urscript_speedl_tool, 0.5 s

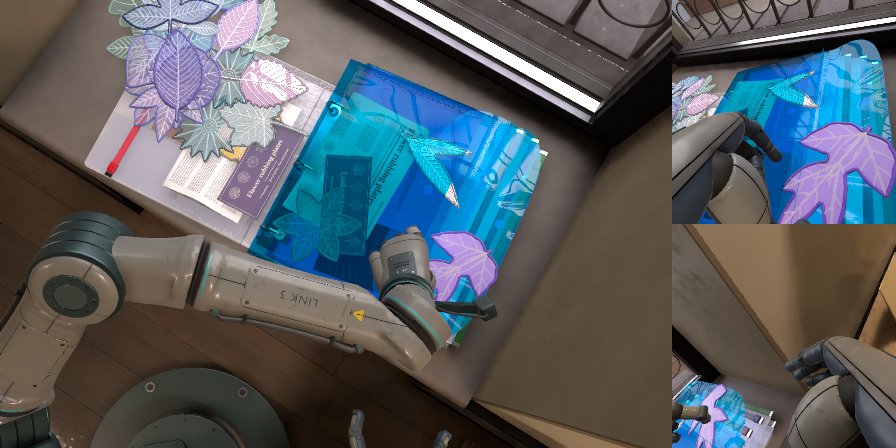R 83 872 -91, 17 38 91, 97 7 -21, 93, tips 15 -10 122, 21 103 119, 4 105 123, -13 105 119, -28 101 98. L 120 907 115, 26 96 -11, 19 -16 -97, 36, tips 14 -7 116, 15 -82 113, 7 -34 82, -9 -32 88, -17 -31 66. Camera 1821, 0 98 20, 100 0 0

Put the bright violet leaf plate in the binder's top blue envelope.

speedl(in_tool([0.000, 0.000, 0.000, 0.00, 0.00, 0.00]), a=5) # right
rq_move(0) # right
set_thumb([0.000, 0.000, 0.000]) # right
set_index([0.000, 0.000, 0.000]) # right
set_middle([0.000, 0.000, 0.000]) # right
set_ring([0.000, 0.000, 0.000]) # right
set_little([0.000, 0.000, 0.000]) # right
speedl(in_tool([0.009, 0.026, -0.021, 0.10, -0.20, 0.94]), a=5) # left
rq_move(138) # left
set_thumb([0.000, 0.000, 0.000]) # left
set_index([0.000, -0.004, 0.004]) # left
set_middle([-0.002, -0.002, 0.003]) # left
set_ring([0.000, 0.000, -0.004]) # left
set_little([0.001, -0.001, 0.005]) # left
